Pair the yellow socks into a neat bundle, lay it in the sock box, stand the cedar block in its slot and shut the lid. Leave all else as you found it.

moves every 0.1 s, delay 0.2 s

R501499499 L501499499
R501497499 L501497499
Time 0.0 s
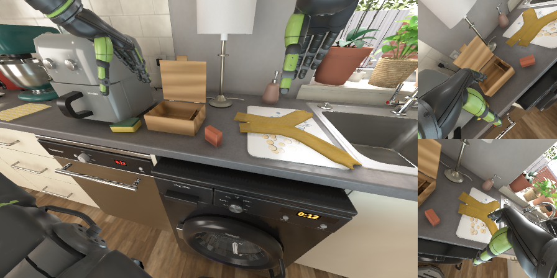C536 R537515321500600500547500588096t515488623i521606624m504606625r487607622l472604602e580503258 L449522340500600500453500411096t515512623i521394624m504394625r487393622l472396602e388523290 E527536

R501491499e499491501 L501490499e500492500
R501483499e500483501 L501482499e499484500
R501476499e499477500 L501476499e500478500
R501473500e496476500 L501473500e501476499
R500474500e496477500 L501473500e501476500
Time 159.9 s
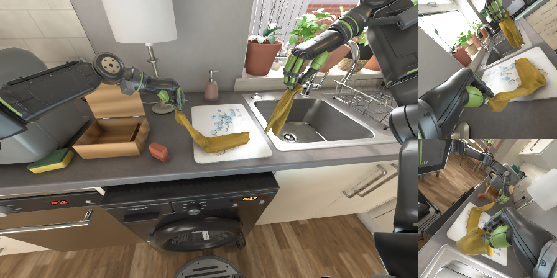C542 R563539354486599499402486490000t516540624i521555626m504552626r488547622l472549609e600535299 L472563364530594516418534454000t510451622i521456623m504447628r487453621l472451610e393537287 E494542

R485526506500488500500e488508511
R476520500e499511503
R470515494e504512500
R466513490500499500500e503510500
R462514489501499499500e501511501
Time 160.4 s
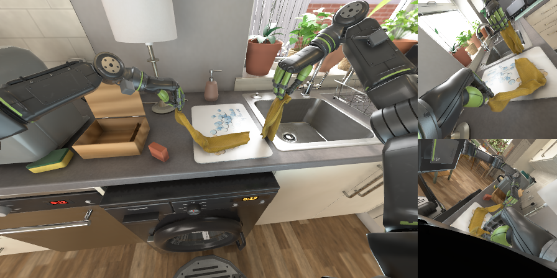C542 R557548356487599496404486476000t516540624i521555626m504552626r488547622l472549609e596538302 L472563364530594516418534454000t510451622i521456623m504447628r487453621l472451610e393537287 E494542

R461517490501500498500e498512504
R465518491500501498500e498510503
R471517492500500498500
R474516493501500498500
R474516494501500498500
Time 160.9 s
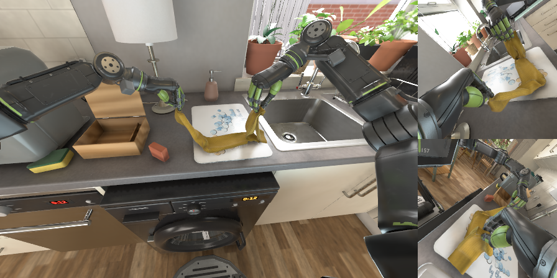C542 R538558352490599497404489475000t516540624i521555626m504552626r488547622l472549609e597544303 L472563364530594516418534454000t510451622i521456623m504447628r487453621l472451610e393537287 E494542

R473519493501500498500
R473521493501500498500
R473521493501500497500
R473520493501500497500e489503507
R474518493502500495500
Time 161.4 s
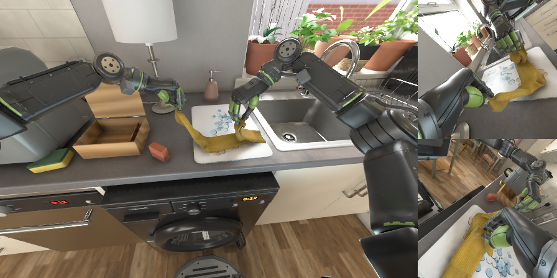C542 R524568349494600498403494475000t516540624i521555626m504552626r488547622l472549609e594548306 L472563364530594516418534454000t510451622i521456623m504447628r487453621l472451610e393537287 E494542

R475517493502500494500
R475517493502500494500
R475518494502500494500
R475518494502500493500
R477517494502500492500
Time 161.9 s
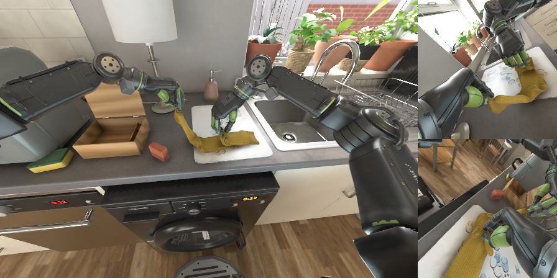C542 R511579346504600501403504475000t516540624i521555626m504552626r488547622l472549609e587549310 L472562364530594516418534454000t510451622i521456623m504447628r487453621l472451610e393537287 E494542

R486510496502500495500
hold
hold
hold
hold
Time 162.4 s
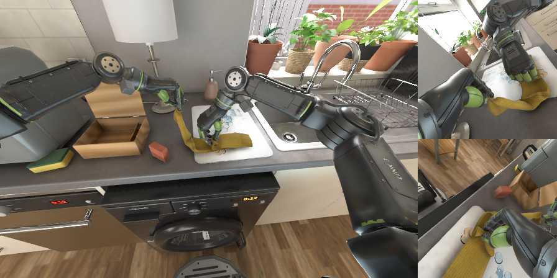C542 R502586344514599503404514475000t516540624i521555626m504552626r488547622l472549609e580549313 L472562364530594516418534454000t510451622i521456623m504447628r487453621l472451610e394537287 E494542

hold
R501500499
hold
R501499500
hold
hold
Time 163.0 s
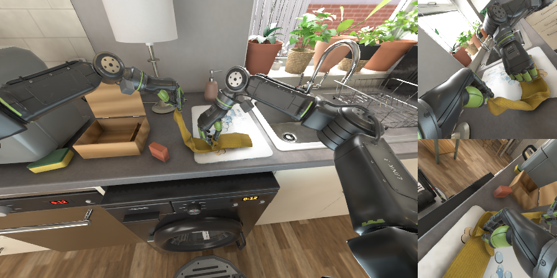C542 R502586344513599503404514475000t516540624i521555626m504552626r488547622l472549609e580549313 L472562364530594516418534454000t510451622i521456623m504447628r487453621l472451610e393537287 E494542

R512488503499500504500
R525476507498500509500e521497491
R532470509498501510500
R532467508498500508500
R532466507498500506500
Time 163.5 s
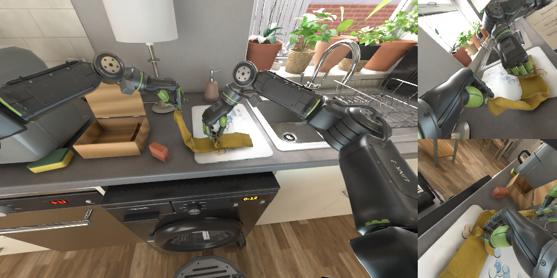C542 R507581346507600502403508475000t516540624i521555626m504552626r488547622l472549609e584549311 L472562364530594516418534454000t510451622i521456623m504447628r487453621l472451610e394537287 E494542

R532466507498500506500
R533466507498500507500
R530468505498500506500
R512476501499500503500e499489500
R491485497e492490504
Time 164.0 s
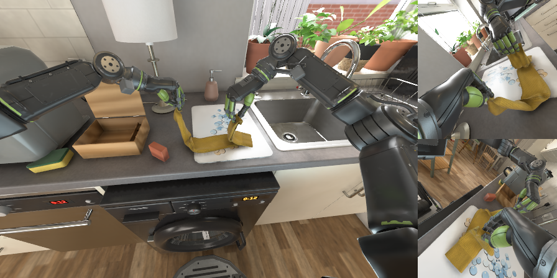C542 R524563351493600499403493476000t516540624i521555626m504552626r488547622l472549609e592545307 L472562364530594516418534454000t510451622i521456623m504447628r487453621l472451610e393536287 E494542

R481490495e490493505
R479494494e490496505
R476508493500500499500e492502504
R473523491501500497500
R471530490501500497500
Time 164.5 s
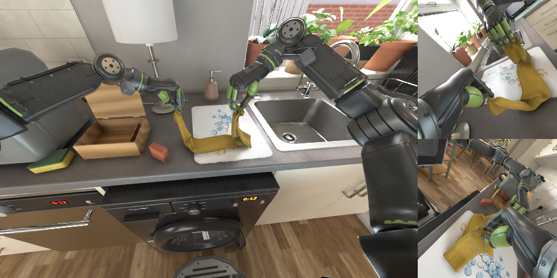C542 R522556350490599498403490476000t516540624i521555626m504552626r488547622l472549609e590542307 L472563364530594516418534454000t510451622i521456623m504447628r487453621l472451610e393537287 E494542

R470530490501500497500
R471529491501500496500
R473527492502500494500
R473527492502500493500
R473527491502500493500e480502508
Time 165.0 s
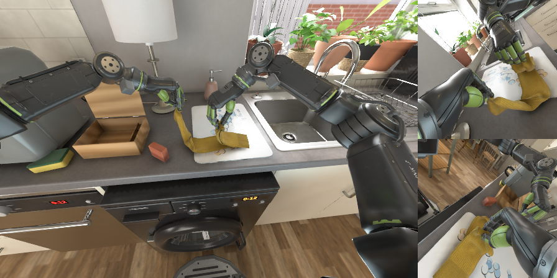C542 R506570346497600499403497476000t516540624i521555626m504552626r488547622l472549609e585547311 L472562364530594516418534454000t510451622i521456623m504447628r487453621l472451610e393537287 E494542

R473525490503500492500e479499507
R475522491503500491500e476498507
R485514494502500494500
hold
R501499499
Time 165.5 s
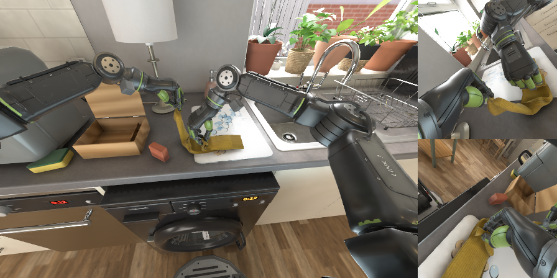C542 R493585342512599503404512476000t516540624i521555626m504552626r488547622l472549609e574547315 L472563364530594516418534454000t510451622i521456623m504447628r487453621l472451610e393537287 E494542

hold
hold
hold
hold
hold
hold
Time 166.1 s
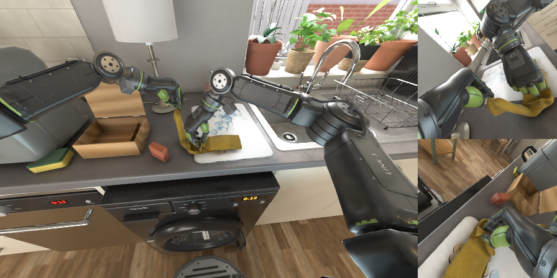C542 R491586342514599503404514476000t516540624i521555626m504552626r488547622l472549609e573547315 L472562364530594516418534454000t510451622i521456623m504447628r487453621l472451610e393536287 E494542

hold
R498499499t503527488i499486494m500492496r500502500l499502500
R495498499t501514494i499493497m500498498r500506500l499505500
R493498498t499489500i499511500m500511500r499518501l499521501
R491497497t499484500i499514500m500516500r500520500l500518501
R490495497499500503500t499482500i499514499m500516499
R490490497498500506500t500495500i500502500m500504499r500502499l501502499
R495481497498500509500t500495500i500504500m500505500r500504500l501506499
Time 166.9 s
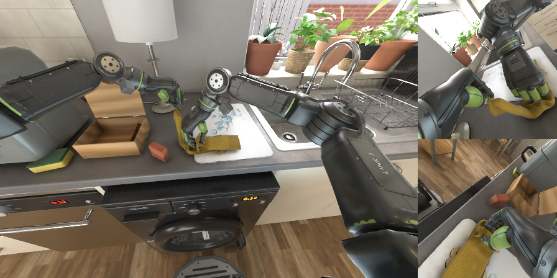C542 R488585341514599503404514476016t515532624i521564626m504562626r487563622l471566610e570547316 L472562364530594516418534454000t510451622i521456623m504447628r487453621l472451610e393536287 E494542

R502472499498500510500t500495500i500505500m500505500r500506500l501508499
R516472504498501509500t500491500i500509500m500509500r500510500l500511500
R528476509498503508500l500507500e524498493
R535479511499504507500e528497491
R535479511499504506500
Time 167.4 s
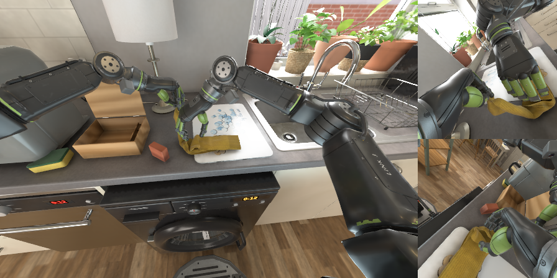C542 R488575341499600500403499476040t515520624i521574625m504574625r487574622l472577609e573547315 L472562364530594516418534454000t510451622i521456623m504447628r487453621l472451610e394536287 E494542

R535479510498504505500
R535479509498504505500t500497500i500503500m500503500r500503500l500503500
R539481505499505505500
R543484500500505504500r500503500
R546486497500506503500m500501500e531499481
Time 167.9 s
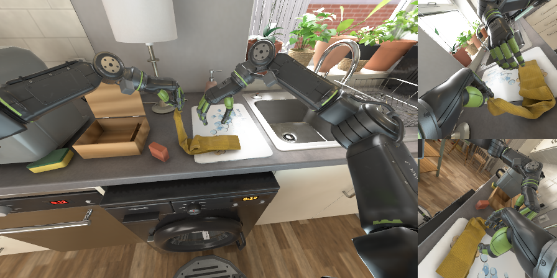C542 R506564347487599498402487484048t515515624i521578625m504578625r487579622l472581609e587547310 L472562364530594516418534454000t510451622i521456623m504447628r487453621l472451610e393537287 E494542

R545486496500506503500e531498478
R544486497500506503500
R543486498500506503500
R543486498499506503500
R543485497499505503500
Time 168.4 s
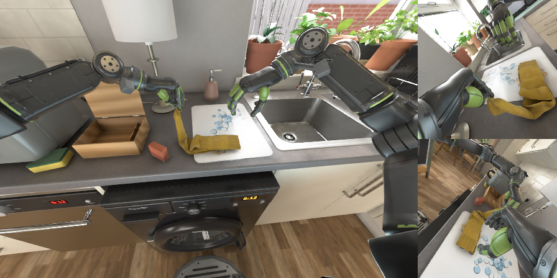C542 R529556347480598500402480494052t515513624i521580625m504581625r487581622l472583609e603546299 L472562364530594516418534454000t510451622i521456623m504447628r487453621l472451610e393536287 E494542

R543485497500505503500
R540486497500506502500e515496483
R525491497
hold
hold
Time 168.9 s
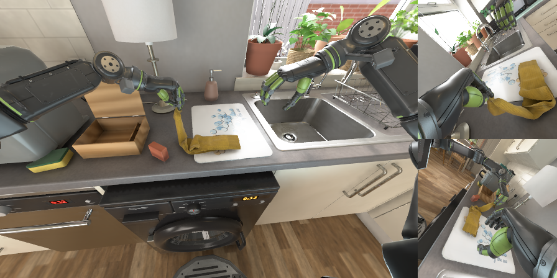C542 R552549346474597502404474505052t515513624i521580625m504581625r487581622l472583609e613547289 L472562364530594516418534454000t510451622i521456623m504447628r487453621l472451610e393537287 E494542

R498499499500500500500
hold
hold
L500497498503504500500
L501497497507511500500
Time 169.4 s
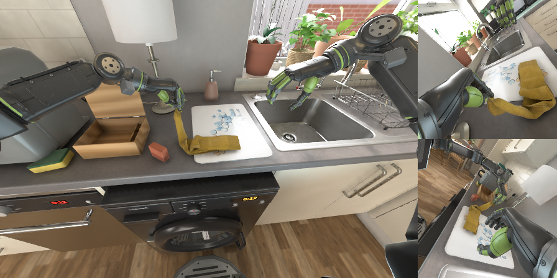C542 R554549346474597502404474506052t515513624i521580625m504581625r487581622l472583609e614547288 L472563364530594516418534454000t510451622i521456623m504447628r487453621l472451610e393537287 E494542

L501497496509516500500
L502498496509517500500
L502497496509516501500e507507507
L502497496509516501500e508505507
L502496496510516501500
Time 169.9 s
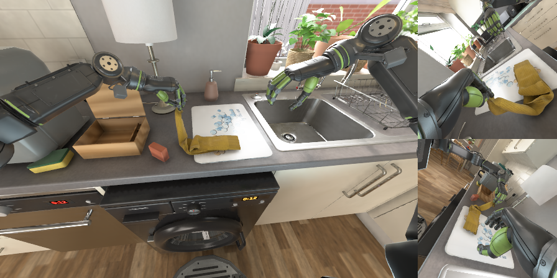C542 R554549346474597502404474506052t515513624i521580625m504581625r487581622l472583609e614547288 L473562364533592521411538476000t510451621i521456623m504447628r487453621l472451610e394542289 E494542

L502497495510517502500
L502497495510517502500
L501498496510516502500
R499499499 L502498496510515502500
L502497496510515502500
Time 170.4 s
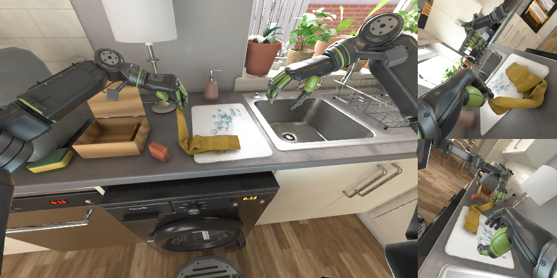C542 R554548346474596502404474506052t515513624i521580625m504581625r487581622l472583609e614547288 L474560362538589526408536511000t510450621i521458623m504447628r487453621l472451610e398544293 E494542

L502497496511516503500
L501497496511515504500e510495505
L502497496511515504500e510494504
L502497496512515503500e510496505
L502498496512515504500
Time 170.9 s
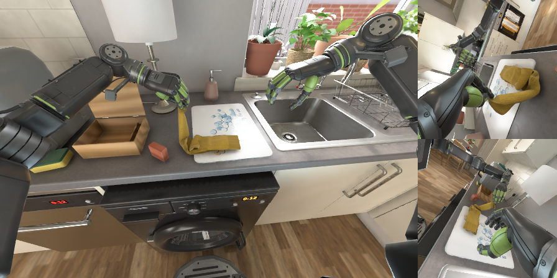C542 R554549346474597502404474506052t515513624i521580625m504581625r487581622l472583609e614547288 L476559361542585531413528541000t510450621i520458622m504447628r487453621l472451610e403544296 E494542

L501497496512514505500
L502497496512514505500
L502497496512514504500
L502497496512514505500
L502498496512514506500
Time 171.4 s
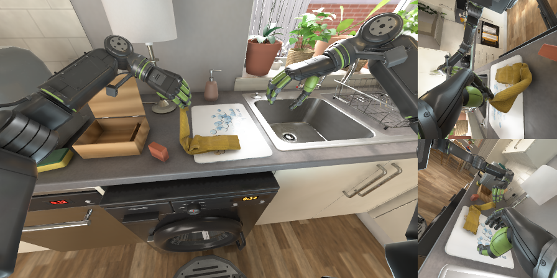C542 R554549346474596502404474506052t515513624i521580625m504581625r487581622l472583609e614547288 L477558360546580538429507570000t510450621i520459622m504446629r487453621l472451610e408542298 E494542

L501498496512514506500
L502497495513513506500
L502496495513513506500e503490499
L502497495512513507500
L502497496512513508500
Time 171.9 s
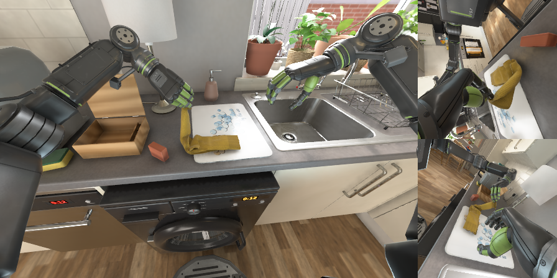C542 R554549346474596502404474506052t515513624i521580625m504581625r487581622l472583609e614547288 L479557358548575544449483585000t510450621i520459622m504446629r487453621l472451610e411540299 E494542

L502497496512513508500
L502497496511512509500
L502497496510512510500
L502497496510512510500
L502497497510512510500
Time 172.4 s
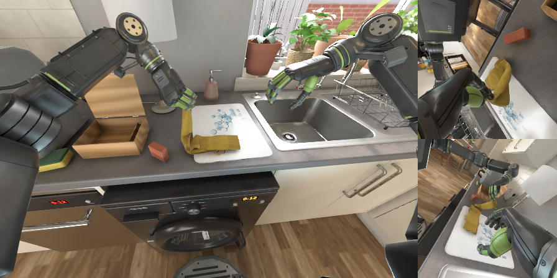C542 R554549346474597502404474506052t515513624i521580625m504581625r487581622l472583609e614547288 L480556357549572549475458587000t510450621i520459622m504446629r487453621l472451610e414535299 E494542

L502497497510513510500
L502497496510513511500
L502496496510512511500e506488498
L502496496510512511500e506488498
L502497496509512511500e506490498
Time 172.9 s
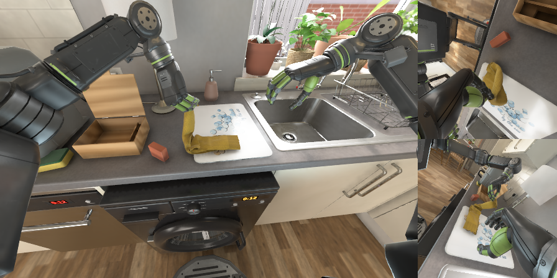C542 R554549346474597502404474506052t515513624i521580625m504581625r487581622l472583609e614547288 L482555356548572551502441581000t510450621i520459622m504446629r487453621l472451610e417530299 E494542

L502497496509512511500
L502496496509513511500
L502497496509513511500
L502498496506508508500
L501498498503503503500
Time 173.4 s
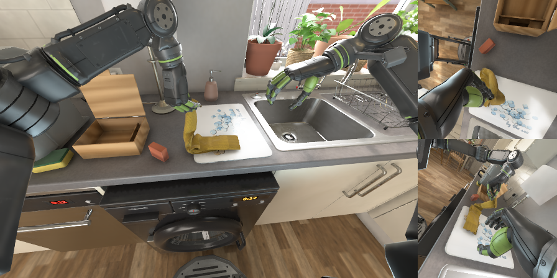C542 R554549346474596502404474506052t515513624i521580625m504581625r487581622l472583609e614547288 L483553354545572553536431563000t510450621i520460622m504446629r487453621l472451610e420525298 E494542

L499499499
hold
hold
hold
hold
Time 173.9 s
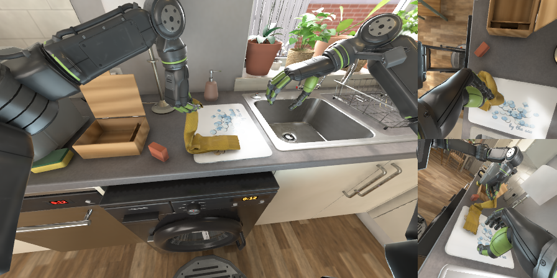C542 R554549346474597502404474506052t515513624i521580625m504581625r487581622l472583609e614547288 L484553354544572554545430556000t510450621i520460622m504446629r487453621l472451610e421523298 E494542

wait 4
L502499502505503503500
L504500505510505506500
L504501505511506507500
L503501505511506507500
L503501506511506508500
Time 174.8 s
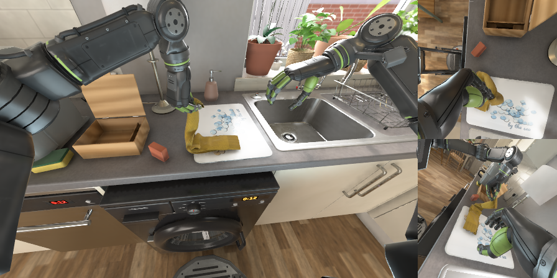C542 R554549346474597502404474506052t515513624i521580625m504581625r487581622l472583609e614547288 L485553355543570557550429550000t510450621i520460622m504446629r487453621l472451610e422523298 E494542

L503501506511506508500
L504501506511506508500e505494499
L504501506511505509500
L503501506511505509500
L503501506511505510500
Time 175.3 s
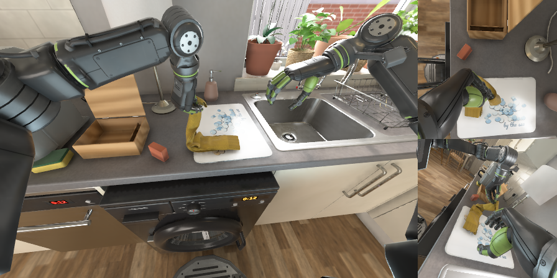C542 R554549346474597502404474506052t515513624i521580625m504581625r487581622l472583609e614547288 L487554360540563566565429528000t510450621i520460622m504446629r487453621l472451610e423521298 E494542

L503501506511504510500
L503501506511504510500
L504501506509504511500
L504500507508504511500
L504500507507504512500
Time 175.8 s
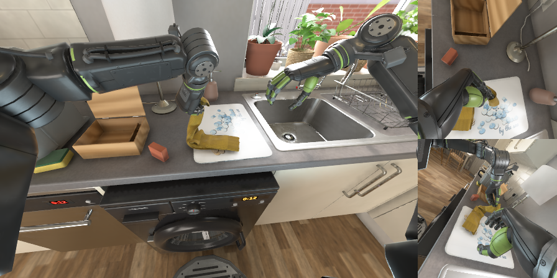C542 R554549346474597502404474506052t515513624i521580625m504581625r487581622l472583609e614547288 L489555364535556575579439509000t510450621i520460622m504446629r487453621l472451610e427519298 E494542

L503501506506504512500
L504500506505505511500
L504500507504506509500e511494498
L504500507504507509500e515480491
L503500506504506508500e520470484
